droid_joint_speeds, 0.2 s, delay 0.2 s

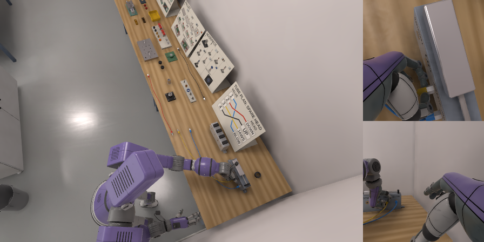R joints -11 12 -19 139 -5 -29 40, 369 -42 131, 55 55 -63, 82 -19 55, 96, tips 15 -12 123, 21 106 124, 4 106 125, -13 107 122. L joints 61 8 -14 57 17 -78 138, 673 170 39, 65 -50 -57, 27 -55 79, 2, tips 20 -34 107, 25 -56 109, 7 -45 63, -10 -43 56. Torso joints 498. Base. Camera 295 -142 1514, 0 45 -89, 100 4 2

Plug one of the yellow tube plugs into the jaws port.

[0.00, 0.00, 0.00, 0.00, 0.00, 0.00, 0.00, 0.00, 0.000, 0.000, 0.000, 0.000, 0.000, 0.000, 0.000, 0.000, 0.000, 0.000, 0.000, 0.000, 0.00, 0.00, 0.00, 0.01, 0.00, 0.00, 0.00, 1.00, 0.000, 0.000, 0.000, 0.005, 0.006, -0.005, 0.000, 0.000, 0.000, 0.000, 0.000, 0.000, 0.000, 0.000, 0.000, 0.00]
